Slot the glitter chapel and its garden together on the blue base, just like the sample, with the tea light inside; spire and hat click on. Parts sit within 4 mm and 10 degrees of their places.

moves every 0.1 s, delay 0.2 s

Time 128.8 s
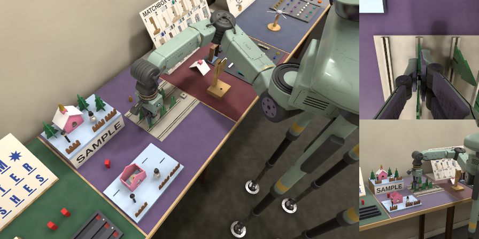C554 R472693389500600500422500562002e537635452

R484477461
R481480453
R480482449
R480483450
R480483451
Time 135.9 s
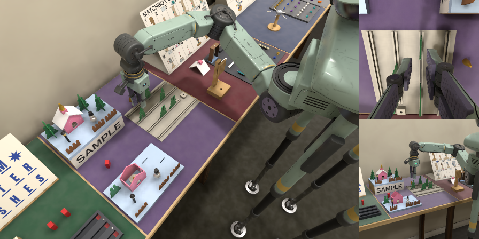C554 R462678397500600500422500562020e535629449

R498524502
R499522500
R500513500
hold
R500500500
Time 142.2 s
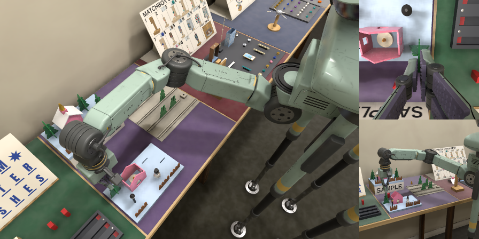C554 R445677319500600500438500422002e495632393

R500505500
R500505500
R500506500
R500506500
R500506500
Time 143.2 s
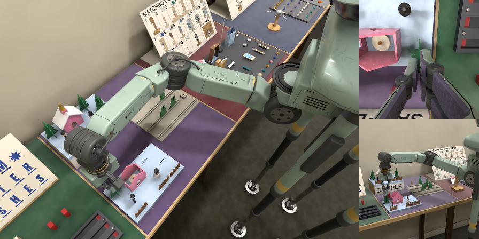C554 R445683319500600500438500422002e494636394

R500503500
hold
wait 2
R500501500500500500514
R500501500500500500508
hold
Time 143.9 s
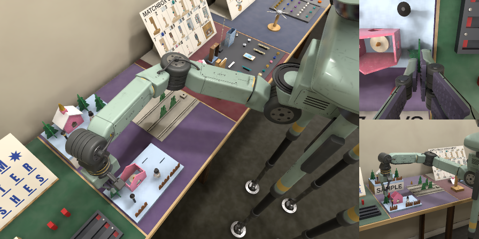C554 R445685319500600500438500422002e494637394

hold
R500499500
R500489500
R500476501
R503468505500501500500
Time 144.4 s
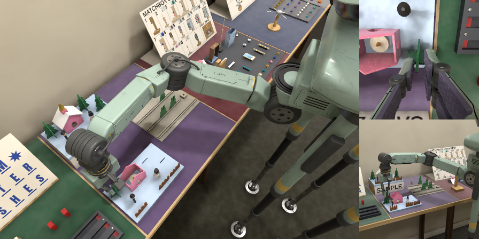C554 R445685319500600500438500422014e494637394

R506469512500504500506
R512477525500513500500
R517488538500523500500
R521497547500528499500
R523502551500529499500
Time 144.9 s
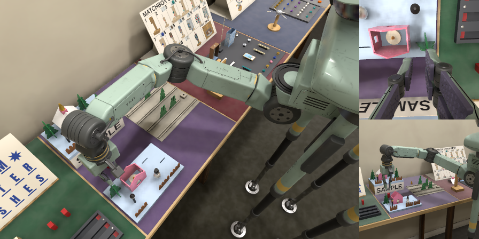C554 R448672324499600500432500427020e497630398

R525504553500530499500
R525504552500529499500
R525505553500529499500
R524506552500529499500
R524507552500529499500
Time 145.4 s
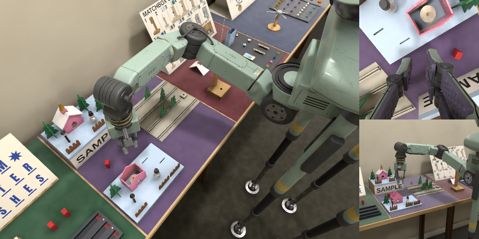C554 R460672351499600500404499471020e509628424

R524508553500530499500e541505539
R524509551500529499500
R524510552500529499500
R523509550500528499500
R522510548501527499500
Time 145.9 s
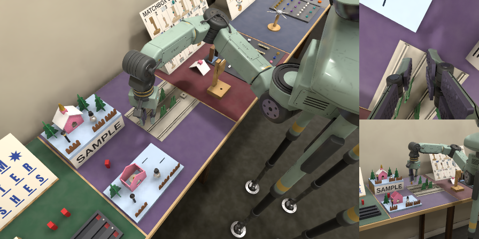C554 R472676378499600500403499523020e530630446

R518511537501521499500
R512511526501515499500
R505506512500507500500
R502502504
hold
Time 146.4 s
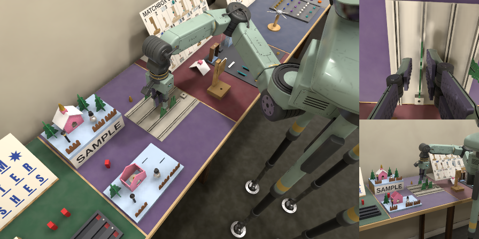C554 R482681399500600500420500561020e550631457

R500500500
R500501500
R499508502
R498515503
R498521502
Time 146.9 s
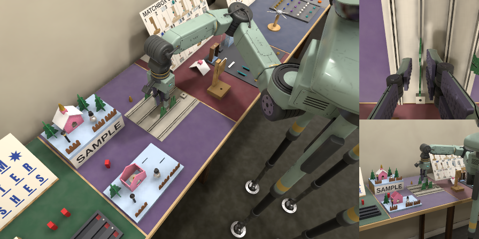C554 R483682400500600500422500562020e552632458

R500522501
R500521500
R500518500
R500512500
hold
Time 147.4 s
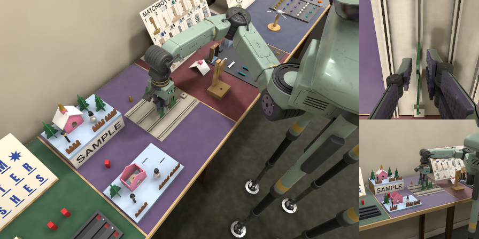C554 R482692401500600500422500562020e552636459

hold
R500500500500500500480
R500500500
hold
hold
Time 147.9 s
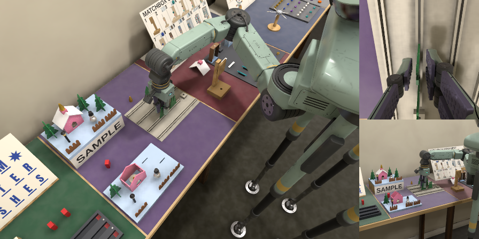C554 R482694401500600500422500562016e552638459

hold
hold
hold
hold
hold
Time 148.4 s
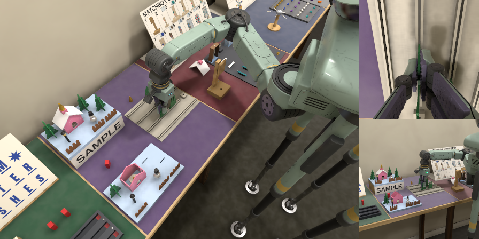C554 R482694401500600500422500562002e552638459

hold
R500488499
R499477497
R496472487
R493475476
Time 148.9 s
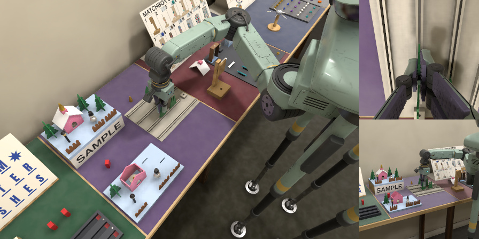C554 R482691401500600500422500562002e552637459

R488481462
R486488453e459492478
R484494448e457494475
R485499448
R485504448
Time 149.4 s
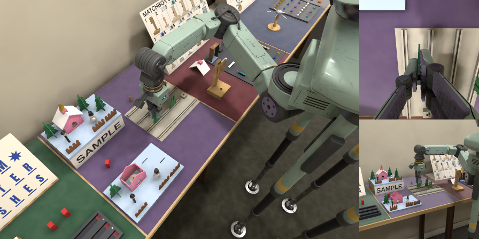C554 R477681383500600500422500562002e539630452

R485507449
R484511450
R486513454
R490516466
R494518480
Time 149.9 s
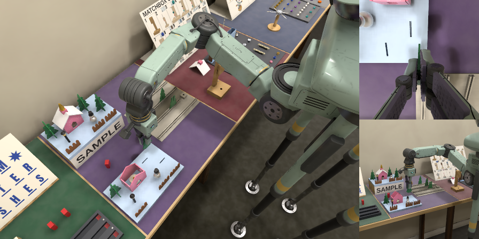C554 R469684357500600500422500562002e518628435

R497512492
hold
hold
hold
hold
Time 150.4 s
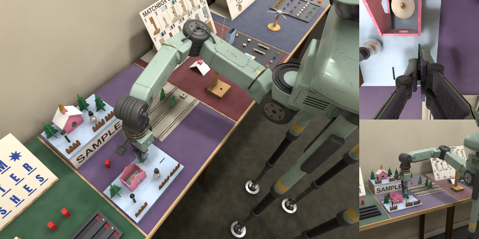C554 R467690349500600500422500562002e511630428

hold
R500501501
R500503501
R500505500
R500505500
R500505500
R500505500
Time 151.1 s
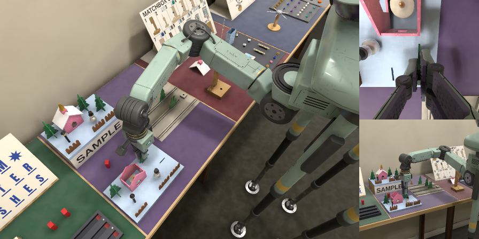C554 R467691349500600500422500562002e511631428

R500505500
R500505500
R500505500
R500504500
R500503500
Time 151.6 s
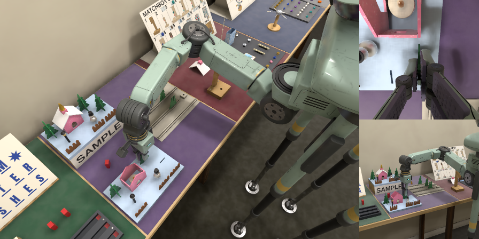C554 R467694349500600500422500562002e511632428

hold
hold
R500501500
R500501500500500500514
R500501500500500500508
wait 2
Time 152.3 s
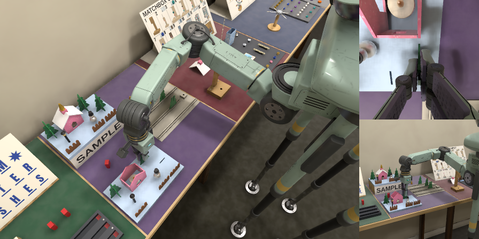C554 R467694349500600500422500562005e511632428

R500497500
R500487500
R500474500
R500465501
R501463504
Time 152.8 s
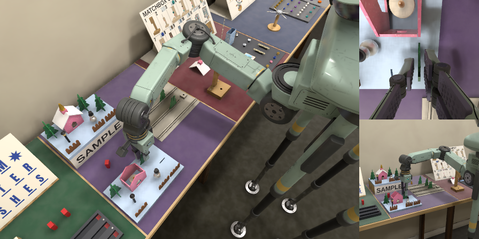C554 R467691349500600500422500562014e511631428

R503468515
R506474529500500499506
R509485544
R511494554e533506535
R512500558
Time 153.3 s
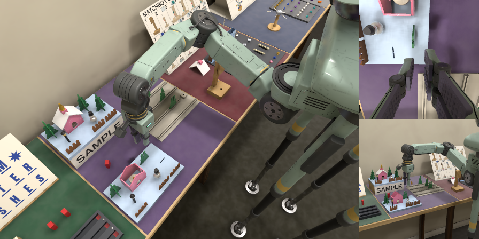C554 R469674358500600500422500562017e516624431

R512501559
R511501557
R512501557
R512501558
R511501556e541500518
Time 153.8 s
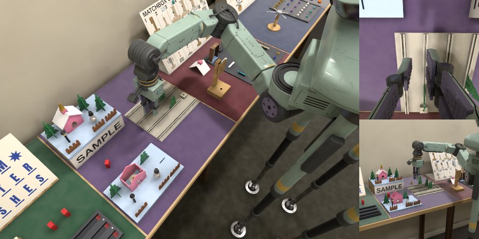C554 R475674388500600499422500562020e536627449

R511501556e541492513
R511501553e536495510
R508506540
R505512525
R502510511
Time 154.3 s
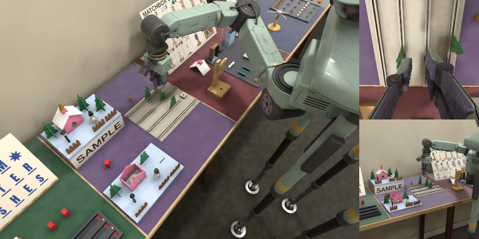C554 R480675417500600499422501562020e558628459

R501503504
hold
hold
R498510501
R498519503
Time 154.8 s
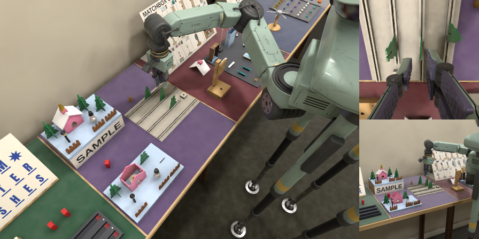C554 R481678422500600500422500562020e562630460

R498524503
R499522501
R500514500
hold
hold
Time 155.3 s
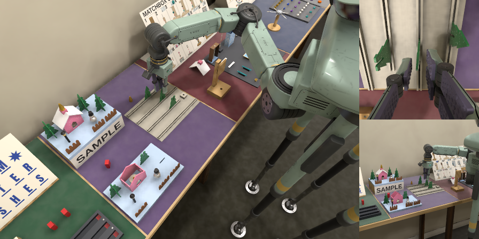C554 R481687423501600500422501562020e562634461

R500500500500500501480
R500500500
hold
hold
hold
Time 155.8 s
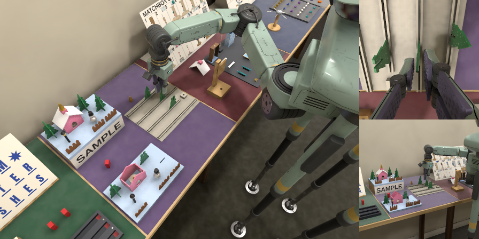C554 R481688423500600500421500562010e562635461

hold
hold
hold
hold
hold
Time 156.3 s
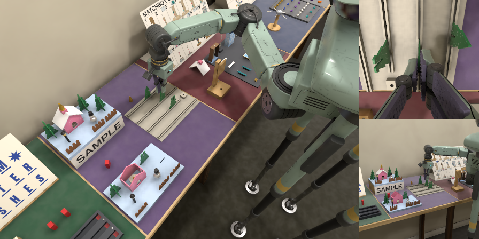C554 R481688423500600500422500562002e562635461

R500487499
R499475497500499500500
R498470488500494500500
R496473478500487499500
R493480465501478499500
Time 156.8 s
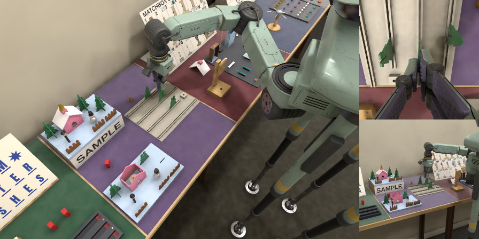C554 R480681422499600500421500561002e562632461

R491486454500471500500
R490490448500468500500
R490491448500468500500
R490491448500468500500
R490491448499468500500
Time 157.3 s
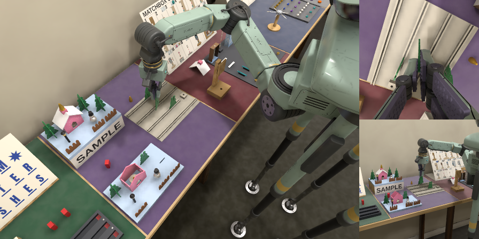C554 R476672400500600500402500519002e548628456

R490491449499469500500
R490491449500469500500
R490492447500468500500
R490493447499467500500e466492467
R490493450499469500500e473486467
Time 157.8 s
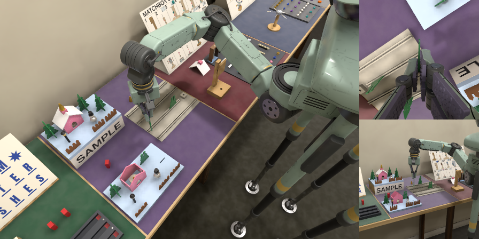C554 R471667373500600501408501462002e528626443

R491494453499471501500e475490468
R494504466500480501500
R496512481500488501500
R498510493
R500504498499499500500
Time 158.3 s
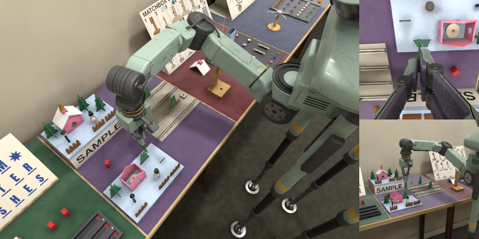C554 R467666350500600501436501423002e513622427

hold
hold
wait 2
R500501501
R499502501
R499504501
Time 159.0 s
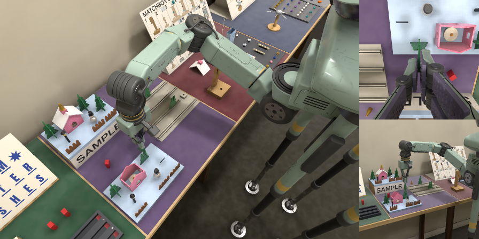C554 R467668349500600500438500422002e512624426

R500505500
R500505500
R500505500
R500506500
R500506500
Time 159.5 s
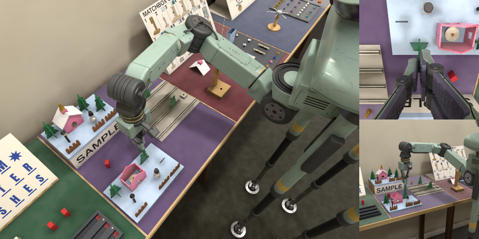C554 R467670349500600500438500422002e512625426

R500506500
R500505500
R500506500
R500506500
R500506500
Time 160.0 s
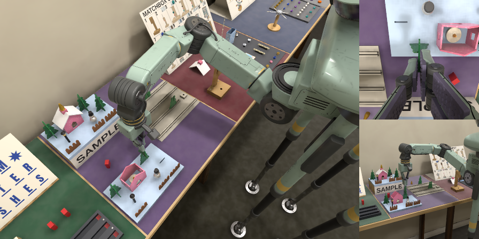C554 R467673349500600500438500422002e511626427

R500505500
R500505500
R500505500
R500505500
R500506500
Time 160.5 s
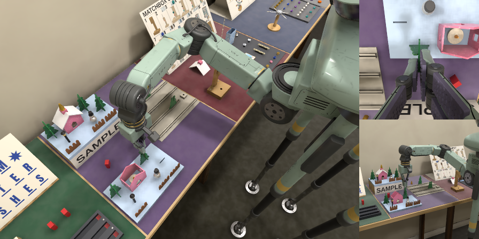C554 R467676349500600500438500422002e511628427

R500506500
R500506500
R500506500
R500506500
R500505500
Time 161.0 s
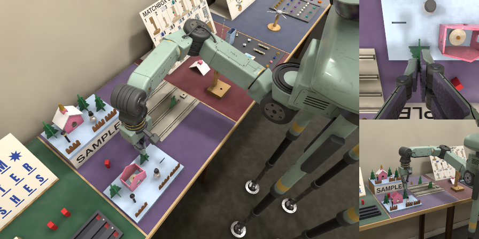C554 R467679349500600500438500422002e511629427

R500505500
R500506500
R500506500
R500505500
R500505500
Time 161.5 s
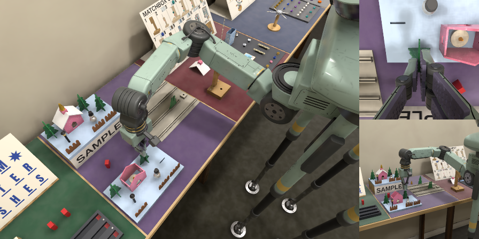C554 R467682349500600500438500422002e511631428

R500506500
R500506500
R500504500
hold
hold
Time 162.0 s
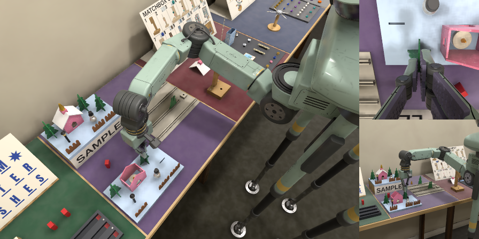C554 R467685349500600500438500422002e511632428

hold
R500501500500500500514
R500501500500500500508
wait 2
R500499500
R500489500
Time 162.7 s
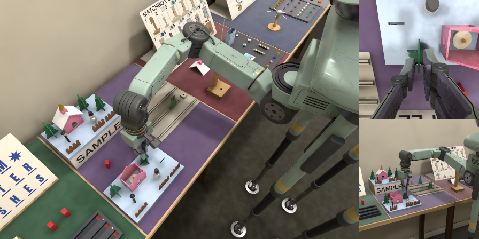C554 R467685349500600500438500422014e511632428

R501477500
R502468503
R503467507500501500506
R505475514500509500500
R509485523501518500500
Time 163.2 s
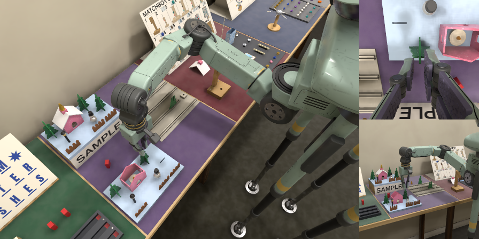C554 R467677350500600500438500422014e512628428

R513496532500525500500
R516503539500529500500
R517507541500530499500
R517508542500530499500
R517508543500530499500
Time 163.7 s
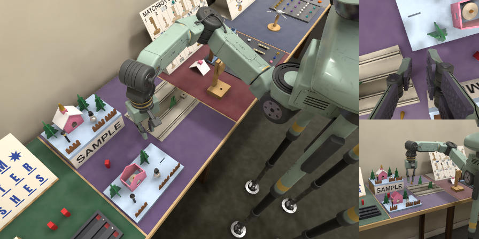C554 R472670363499600500415499447020e523623438

R517508542500530500500
R518508543500531500500
R518508542500530499500
R517507541500529499500
R517508542501530499500
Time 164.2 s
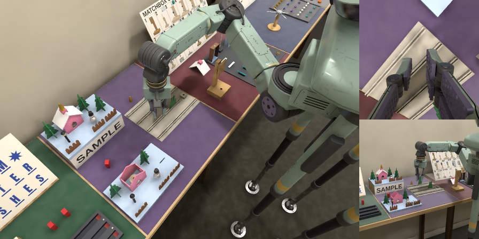C554 R482675386499600500400499501020e543623452

R517508542501529500500
R516508539500528500500
R512508530500521500500
R508509520500514500500
R503507509500507500500
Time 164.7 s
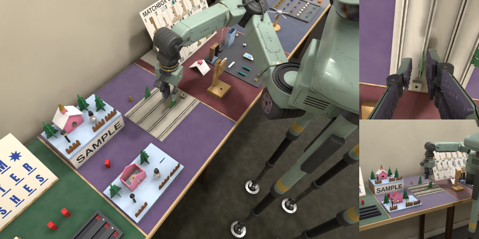C554 R490679407500600500414500551020e565623459

R501503503
hold
hold
R499507501
R498515503
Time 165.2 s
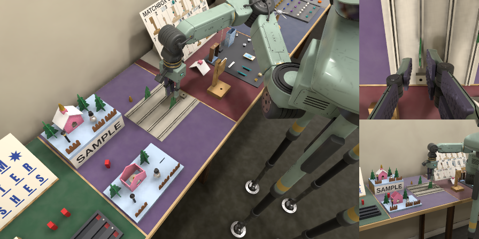C554 R492681413500600500422500563020e570624460

R498521503
R499522501
R500521500
R500519500
R500512500
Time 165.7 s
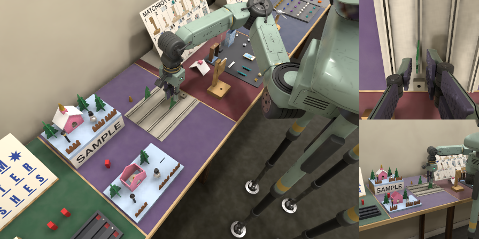C554 R492689414500600500422500562020e569627461

hold
hold
R500500500501500500480
hold
hold
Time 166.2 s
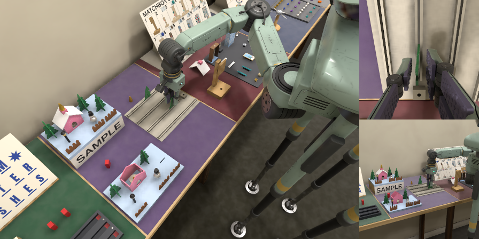C554 R492694414500600500422500562020e569630462

hold
hold
hold
hold
hold
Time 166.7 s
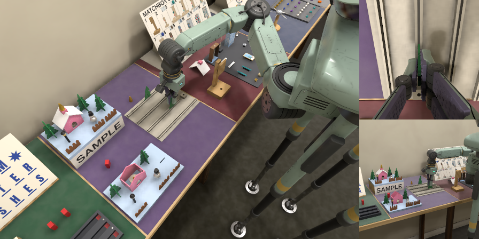C554 R492694414500600500422499562002e568629461

hold
hold
R500488500
R500476497
R499471487
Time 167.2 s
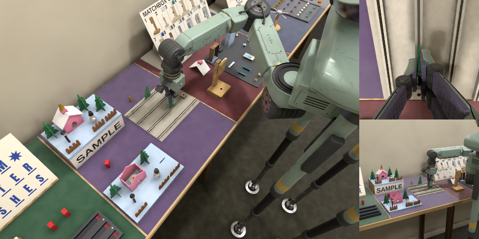C554 R492694414500600500422499562002e568629462

R497474475
R494482462
R492489451
R491494445
R492496444e454500484
